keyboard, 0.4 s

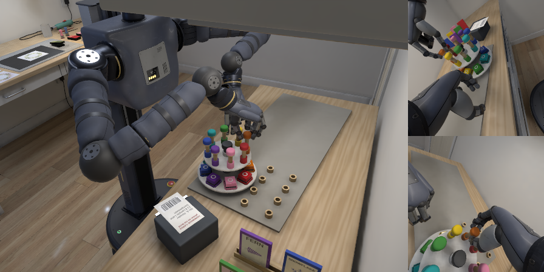R 103 517 736, 5 100 3, 99 -5 16, 17, tips 14 30 124, 24 61 125, 6 62 125, -10 43 56, -22 42 51. L 64 604 908, 0 100 0, -1 0 100, 41, tips 16 -19 124, 23 -74 125, 6 -75 125, -10 -41 66, -22 -38 59. Base. Camera 1479, -2 58 82, 100 4 0

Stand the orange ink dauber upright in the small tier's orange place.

R> f4 s1 x15 L> x1
